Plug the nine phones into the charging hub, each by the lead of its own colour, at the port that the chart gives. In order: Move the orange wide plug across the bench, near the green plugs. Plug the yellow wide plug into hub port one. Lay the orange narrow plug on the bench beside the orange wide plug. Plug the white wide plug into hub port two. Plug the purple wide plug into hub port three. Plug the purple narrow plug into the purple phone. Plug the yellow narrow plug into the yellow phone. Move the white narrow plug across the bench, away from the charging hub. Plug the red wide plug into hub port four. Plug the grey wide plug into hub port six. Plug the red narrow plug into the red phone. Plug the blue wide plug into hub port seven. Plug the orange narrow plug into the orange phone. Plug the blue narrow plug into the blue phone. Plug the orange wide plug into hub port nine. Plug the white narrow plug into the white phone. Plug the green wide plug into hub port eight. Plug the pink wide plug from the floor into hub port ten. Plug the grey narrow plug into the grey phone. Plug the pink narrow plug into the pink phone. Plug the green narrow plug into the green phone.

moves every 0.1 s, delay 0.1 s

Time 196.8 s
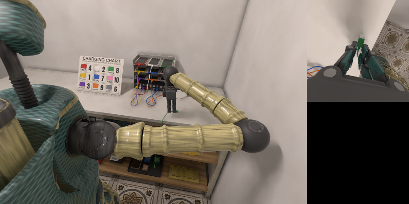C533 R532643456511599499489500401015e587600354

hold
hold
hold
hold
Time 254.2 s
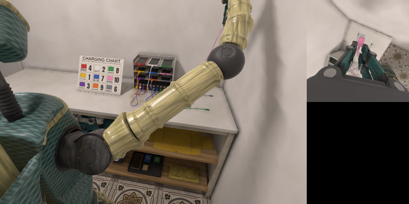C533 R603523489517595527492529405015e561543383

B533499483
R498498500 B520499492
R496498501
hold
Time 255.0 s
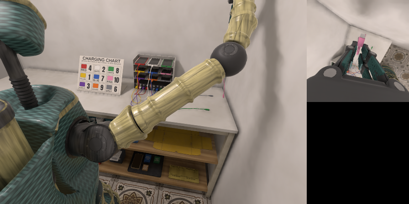C533 R608522491518595527489529405015e564543387

hold
hold
hold
hold
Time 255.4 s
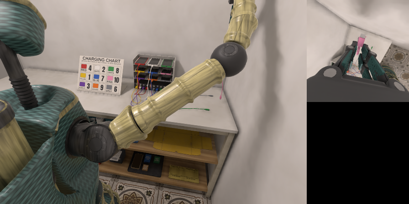C533 R609523491518595527489529405015e564543387

B500500500
hold
hold
hold
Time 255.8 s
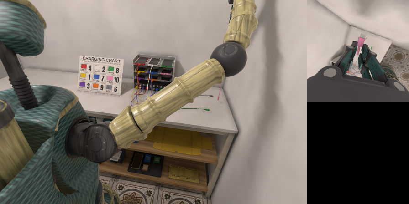C533 R609523491518595527489529405015e564543387

hold
hold
hold
hold
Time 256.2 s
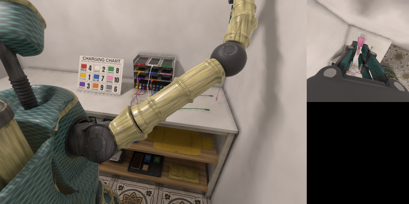C533 R609523491518595527489529405015e564543387

hold
hold
hold
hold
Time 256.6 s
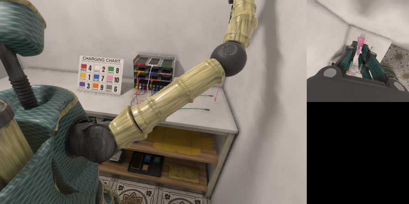C533 R609523491518595527489529405015e564543387

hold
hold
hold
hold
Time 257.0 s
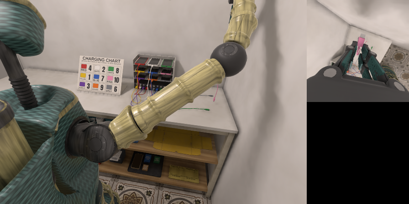C533 R609523491518595527489529405015e564543387

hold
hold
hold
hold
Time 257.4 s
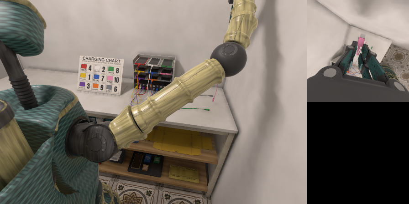C533 R609523491518595527489529405015e564543387

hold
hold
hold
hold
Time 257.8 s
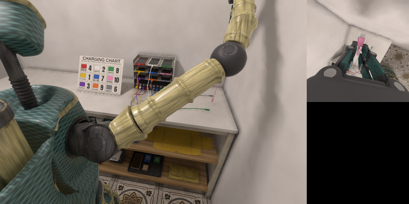C533 R609523491518595527489529405015e564543387

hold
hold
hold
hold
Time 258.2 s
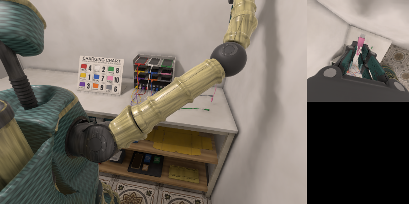C533 R609523491518595527489529405015e564543387

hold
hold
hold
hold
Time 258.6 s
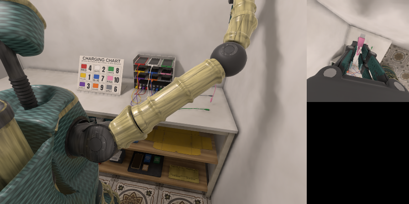C533 R609523491518595527489529405015e564543387

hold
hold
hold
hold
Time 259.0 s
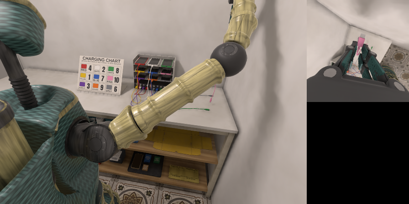C533 R609523491518595527489529405015e564543387

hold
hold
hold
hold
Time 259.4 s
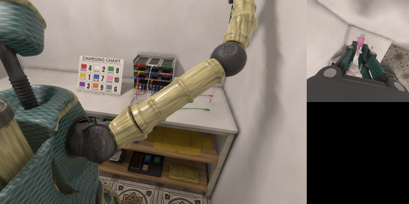C533 R609523491518595527489529405015e564543387

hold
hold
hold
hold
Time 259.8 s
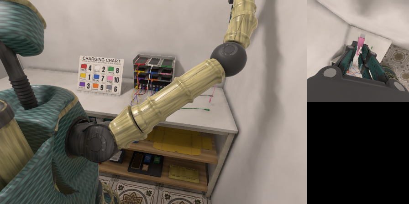C533 R609523491518595527489529405015e564543387

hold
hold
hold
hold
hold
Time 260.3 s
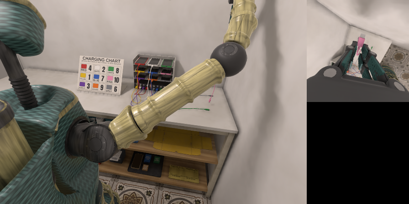C533 R609523491518595527489529405015e564543387

R494507500500502500500
R489515500500504501500
R483522501500503501500
R477527502499501501500
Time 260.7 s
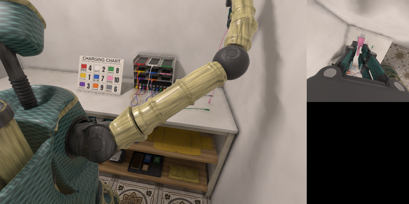C533 R605529491519595526485529406015e567547384

R471530501498500500500
R467531501496500501500
R466531500495499502500
R466531501494497502500
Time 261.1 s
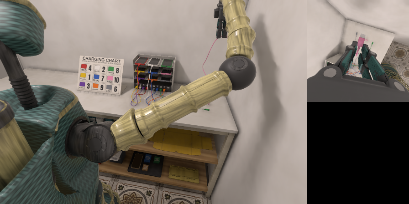C533 R592542492519596522485525404015e572553379

R466530500493494501500
R467529499493490501500e503505497
R467530498493486501500e503503494
R467531496494482500500e504506494
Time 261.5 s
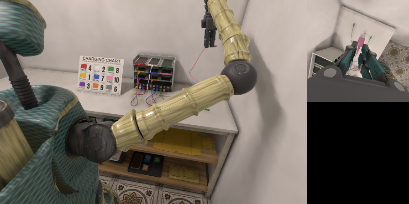C533 R577556492516598515498515401015e574556378

R467531495494480500500
R467531494493479500500
R467532493494478499500
R468534491494478498500
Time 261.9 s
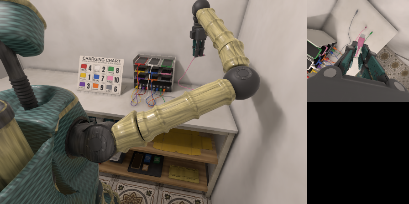C533 R563570490513599510529506405015e576561376

R470534490495478499500
R470534491497478499500
R472533491498478499500
R473533490499478500500
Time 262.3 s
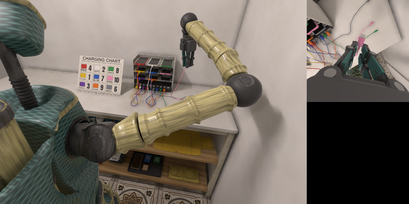C533 R550585486513599509559500419015e579567373

R474536490500478501500
R476539490500478500500
R478540492500479500500
R479540495500479501500
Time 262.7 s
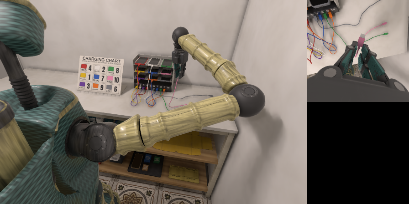C533 R540602483510599513581499442015e582575369

R481541500500478501500
R482541506501478500500
R486540512501479500500
R489539518500480500500
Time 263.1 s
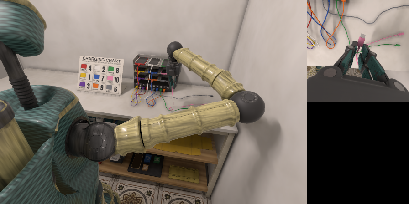C533 R532620485505599516596500471015e583580370

R492537524501482500500
R495534529501485500500e497503521
R497531532501490500500
R498529535501495500500
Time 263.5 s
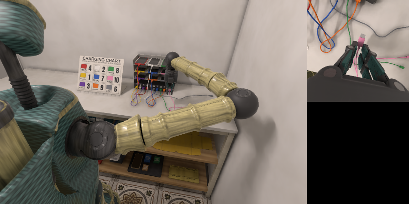C533 R530635497501599516600500493015e582580379

R500526535
R502522533
R504517530501500500500
R504514526
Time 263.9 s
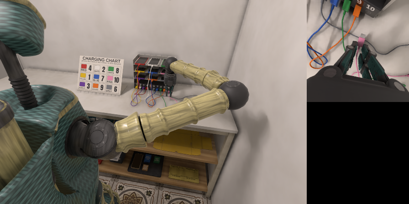C533 R532645511501599516600500495015e578578391

R503510520
R502507515
R501503509
hold
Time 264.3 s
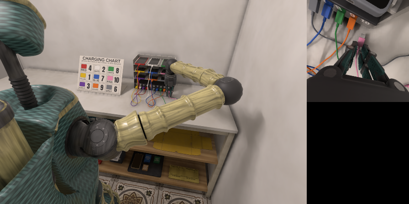C533 R533649518501599517600500495015e576578397

R500499500
hold
hold
hold
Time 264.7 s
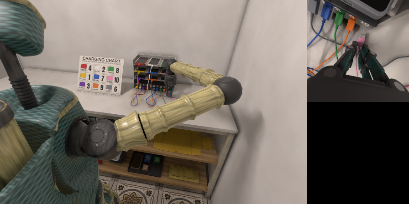C533 R533649518501599517600500495015e576578397

R498500502
R496500504
R496500505
R496500505
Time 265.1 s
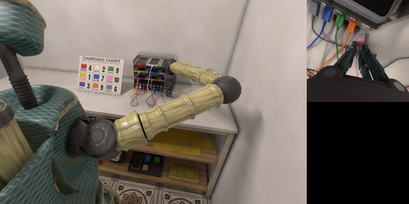C533 R532649519501599517600500495015e576578398

R496501504
R497501505
R499500505
R500499505
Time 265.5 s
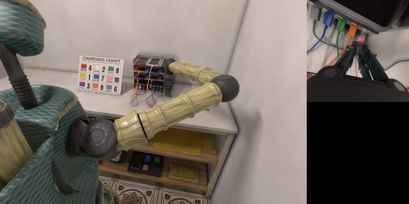C533 R531650521501599517600500495015e575577401

R500499505
R500500505
R499500505500502500500
R498500505500504500500
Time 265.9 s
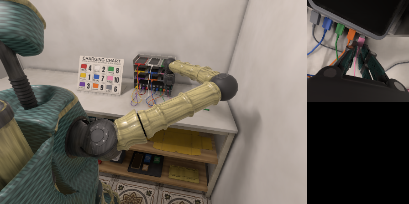C533 R531650523501599517600500494015e574577402

R497500506500506500500
R498500506501506500500
R499500507501504500500
R500500508
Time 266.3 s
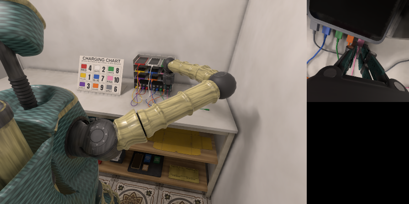C533 R531649525502599517599500486015e573576405

R500501508
R499500500501500500500
hold
hold
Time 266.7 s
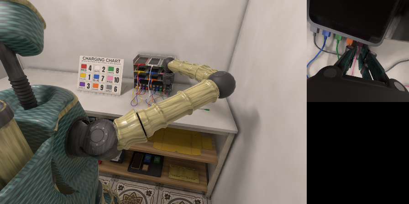C533 R530649525502599517599500485015e573576405

R499500501
hold
hold
hold
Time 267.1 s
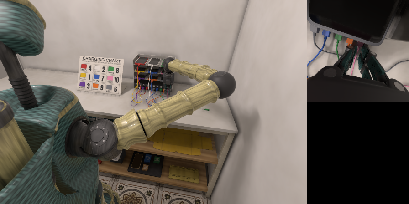C533 R530649525502599516599500485015e573576405

hold
hold
hold
hold
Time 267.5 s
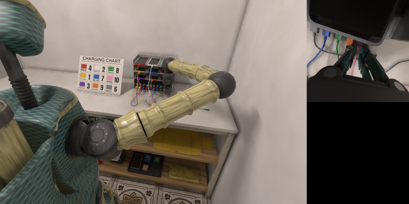C533 R530649525502599517599500485015e573576405

hold
hold
hold
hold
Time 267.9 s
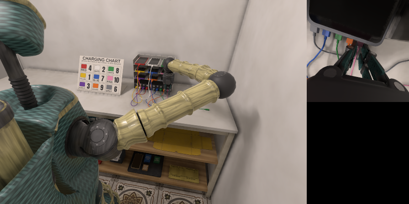C533 R530649525502599517599500485015e573576405

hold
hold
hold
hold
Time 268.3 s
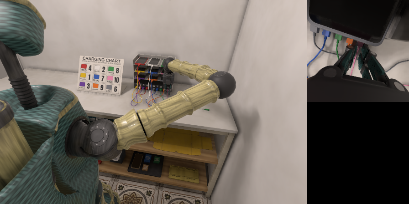C533 R530649525502599517599500485015e573576405

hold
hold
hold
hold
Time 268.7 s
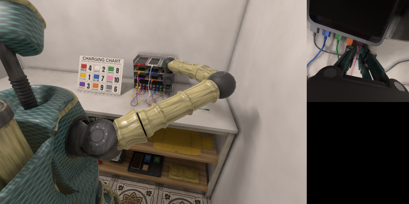C533 R530649525502599517599500485015e573576405

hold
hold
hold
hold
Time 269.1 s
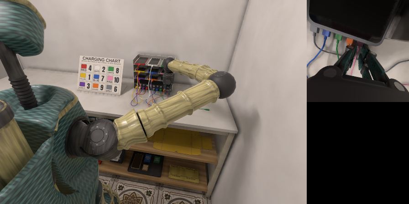C533 R530649525502599517599500485015e573576405

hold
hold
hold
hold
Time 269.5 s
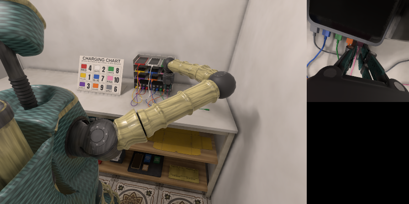C533 R530649525502599517599500485015e573576405

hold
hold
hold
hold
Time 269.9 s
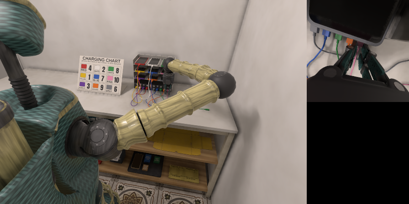C533 R530649525502599517599500485015e573576405

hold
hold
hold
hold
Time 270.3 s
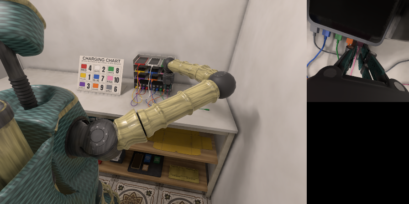C533 R530649525502599517599500485015e573576405

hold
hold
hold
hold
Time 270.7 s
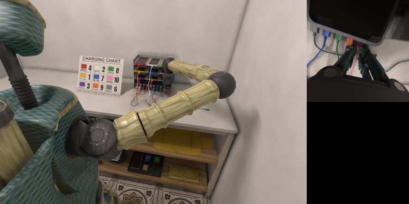C533 R530649525502599517599500485015e573576405

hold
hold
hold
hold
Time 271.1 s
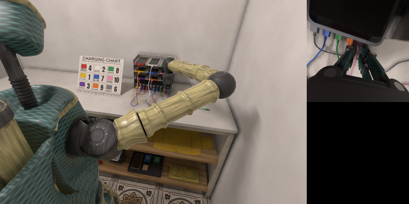C533 R530649525502599517599500485015e573576405

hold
R499500500500500500500
hold
hold
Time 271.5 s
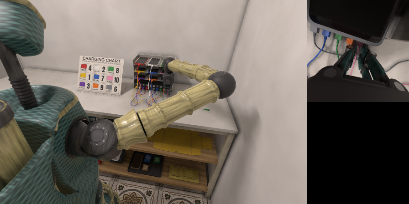C533 R530649525502599516599500485015e573576405

hold
R499500500500500500514
R499500501500499500505
hold
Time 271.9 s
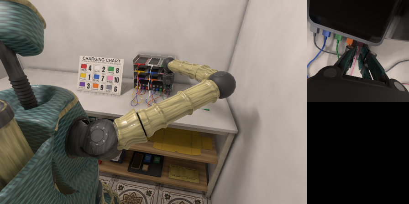C533 R531649525502599516599500485024e573576405

R498500501
R499499500
R499496499
R499491497
